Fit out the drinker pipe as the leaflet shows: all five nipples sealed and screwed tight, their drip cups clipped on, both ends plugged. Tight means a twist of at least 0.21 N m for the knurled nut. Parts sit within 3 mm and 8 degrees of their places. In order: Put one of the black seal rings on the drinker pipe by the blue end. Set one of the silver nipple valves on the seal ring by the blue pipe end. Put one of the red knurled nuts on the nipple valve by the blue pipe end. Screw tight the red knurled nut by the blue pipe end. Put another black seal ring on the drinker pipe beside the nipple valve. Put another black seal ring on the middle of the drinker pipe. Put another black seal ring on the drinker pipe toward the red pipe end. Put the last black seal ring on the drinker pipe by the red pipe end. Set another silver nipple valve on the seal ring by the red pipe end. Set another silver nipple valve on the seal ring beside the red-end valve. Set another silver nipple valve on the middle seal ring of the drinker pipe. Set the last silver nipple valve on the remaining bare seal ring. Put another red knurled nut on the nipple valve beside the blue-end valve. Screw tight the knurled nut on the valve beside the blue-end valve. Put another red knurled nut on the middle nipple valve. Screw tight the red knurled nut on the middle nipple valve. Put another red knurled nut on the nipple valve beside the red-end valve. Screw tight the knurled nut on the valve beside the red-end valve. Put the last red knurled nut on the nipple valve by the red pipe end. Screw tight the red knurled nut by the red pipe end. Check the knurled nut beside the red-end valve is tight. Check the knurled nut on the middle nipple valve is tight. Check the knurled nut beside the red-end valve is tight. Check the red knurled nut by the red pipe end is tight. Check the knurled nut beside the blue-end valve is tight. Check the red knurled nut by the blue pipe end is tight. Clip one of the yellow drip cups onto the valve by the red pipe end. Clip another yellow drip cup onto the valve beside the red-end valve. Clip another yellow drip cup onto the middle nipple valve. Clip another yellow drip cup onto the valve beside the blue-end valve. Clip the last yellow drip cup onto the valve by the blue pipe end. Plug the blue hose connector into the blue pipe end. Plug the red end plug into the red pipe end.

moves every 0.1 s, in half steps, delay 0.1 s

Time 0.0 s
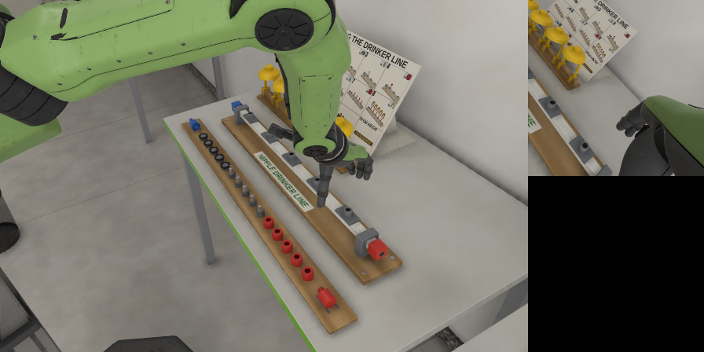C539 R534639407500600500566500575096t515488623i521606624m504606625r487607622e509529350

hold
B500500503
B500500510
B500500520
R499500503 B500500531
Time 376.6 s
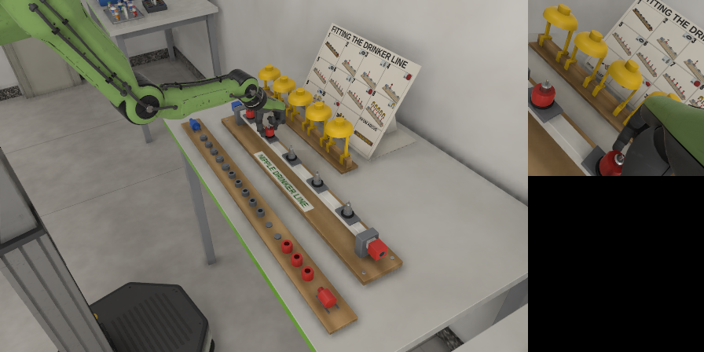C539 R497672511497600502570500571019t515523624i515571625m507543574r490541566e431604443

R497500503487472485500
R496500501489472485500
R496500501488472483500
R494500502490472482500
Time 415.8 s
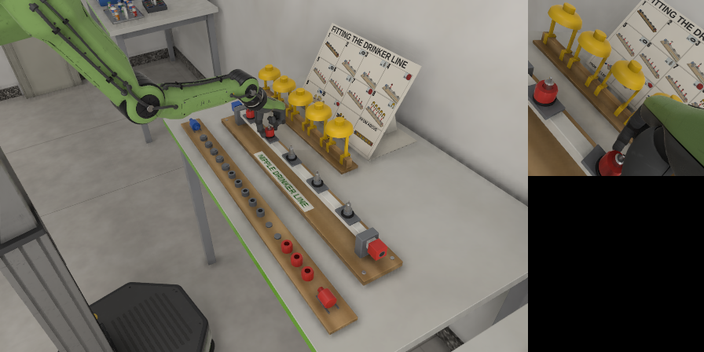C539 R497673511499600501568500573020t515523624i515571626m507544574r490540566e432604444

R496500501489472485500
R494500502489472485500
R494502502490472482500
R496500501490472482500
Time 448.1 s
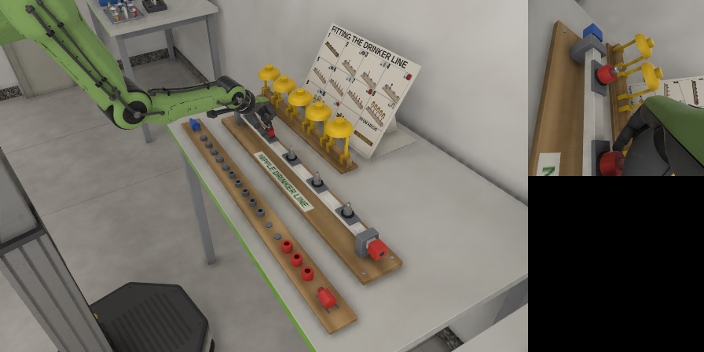C539 R496673511545589492516501599020t514522624i515571626m506543574r490540566e424606442

R500500500m501500500
hold
Rt501504501i500494500
hold
Rt500505500i500494500
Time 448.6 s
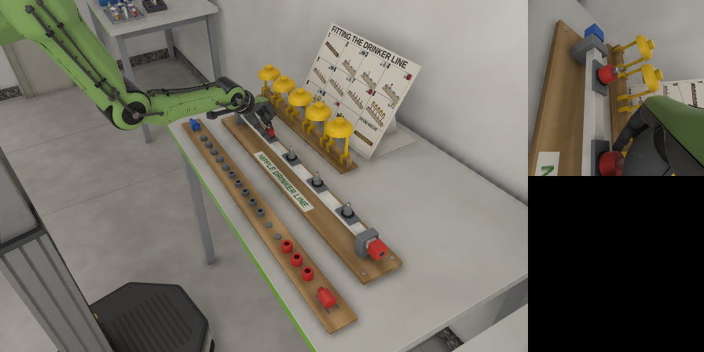C539 R496673511546588492516500599018t515523624i515570626m507543574r490540566e424606442

Rt500506500i500499500
Rt500509498i501491498
Rt502524492i504476491m500500497r500500497
Rt505537484i507463482
Rt506540481i508460479m500500497r500500497
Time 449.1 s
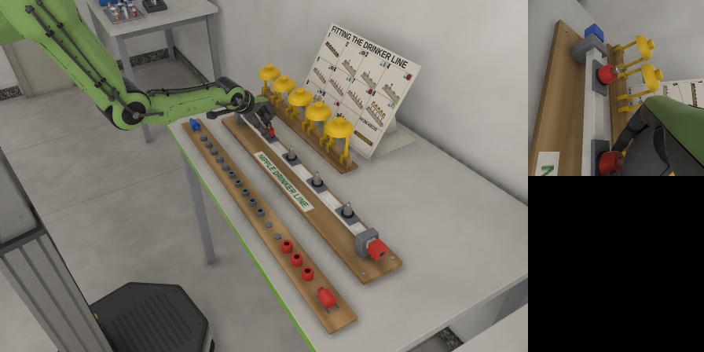C539 R496673511546588492516500599011t515528625i515565626m507543574r490540565e424606442

R500498500501504504500m500500497r500500497
R503498501502510512500m500500497r500500497
R504496501503516518500t505539481m500500497r500500497
R504496501505520522500m500500497r500500497
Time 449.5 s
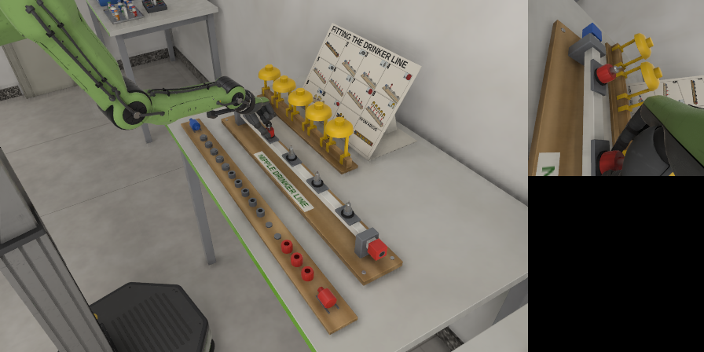C539 R496673511543590492519500598010t515529624i515565625m507543569r490540561e425606443

R504496501506522521500
R504496501506524521500i508460479m500500497r500501498
R504496501508526520500
R504496501508526520500
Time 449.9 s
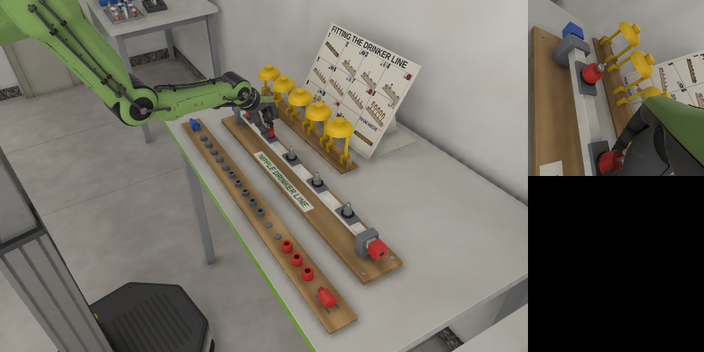C539 R496673511527596490533500594010t515529624i515565625m507543566r490541558e428605444

R504496501508526519500m500501498r500501499
R504496501510526518500
R504496499511528515500
R506498498511528515500t508539481m500501499r500501499
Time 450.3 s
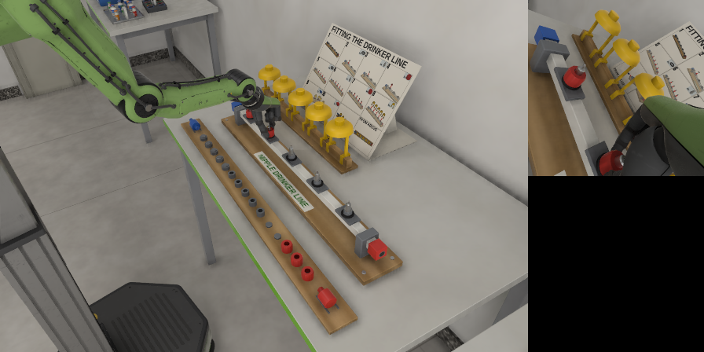C539 R496673511512599492550501587010t513529624i516564625m507544563r490542557e431604444

R506498498511528515500
R506498498511528515500
R506498498513528515500
R506498498512528513500t511539481i507461479
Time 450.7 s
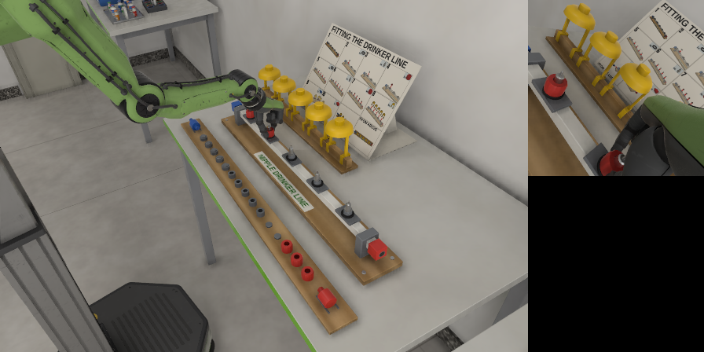C539 R496673512501600499566500575010t511529624i516564625m507545562r490543556e432604444

R505498496512528513500
R505498496514528512500t514540480
R505498494516528510500
R505498494516528510500t517540480
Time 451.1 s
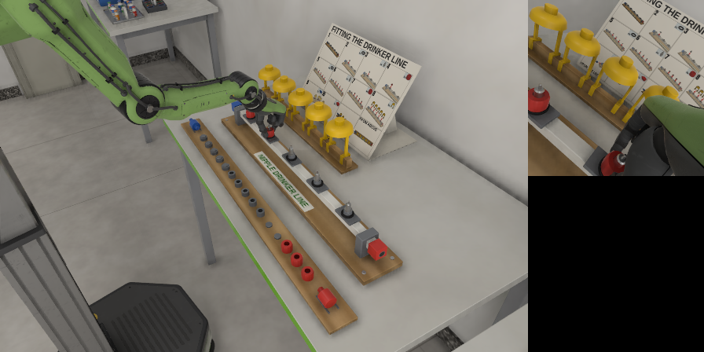C539 R496673512492599509579501562010t508529624i516564625m507545562r490543556e432604443

R505498494516528510500
R505498494518528509500
R505500494519528509500t519540480
R505500490519528509500t513539481i507463480
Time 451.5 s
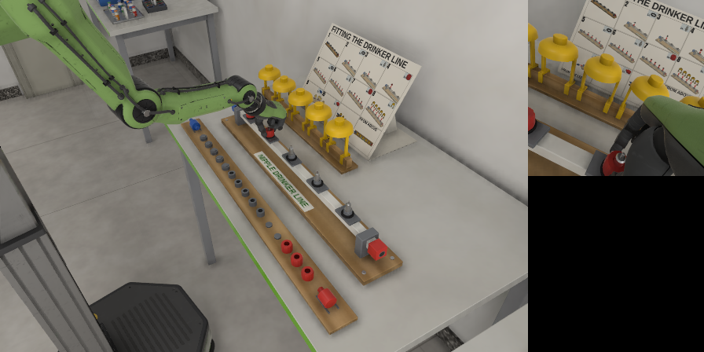C539 R496673512488597523589500546009t513530624i517563625m507545562r490543556e430605441

R505498488519526507500
R505500488521526506500
R505500484518524505500t503537481i507463479
R497506476514520506500t495516492i507469482
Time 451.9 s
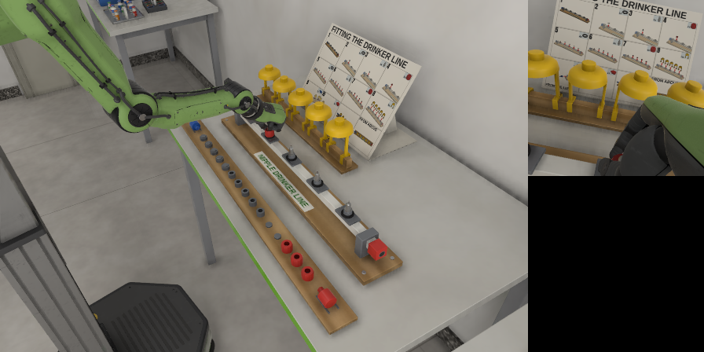C539 R497673514489591539596499529000t526552616i517554623m507545562r490543556e428606439

R492502473509514503500t493509496i506472484
R492502475505506503500
Rt494512493i507470481
hold
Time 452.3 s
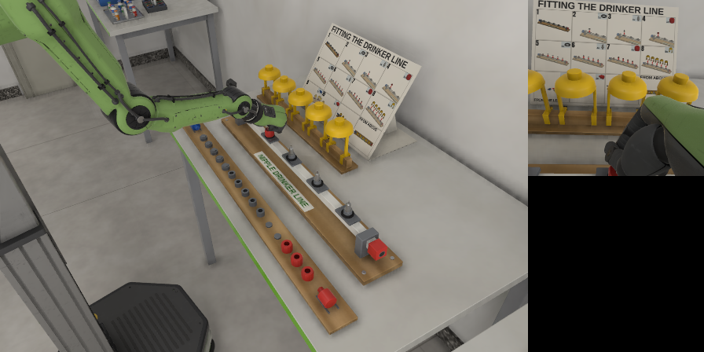C539 R498672514491587548598499519000t527557615i517551623m507545562r490543556e427607437

hold
Rt493513492i506470481
Rt494514492i507470481
Ri507469480
R489502478t496510494i504477487
